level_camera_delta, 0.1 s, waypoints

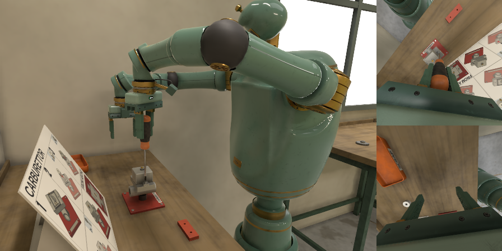R -255 287 1007, -1 100 0, 90 0 43, 80. L -123 202 729, 0 100 0, -53 0 -85, 29. Base. Camera 444, 1 23 97, 100 -3 0

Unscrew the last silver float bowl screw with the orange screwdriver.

R501500500500499499500 L500500500500531500471 B500500500
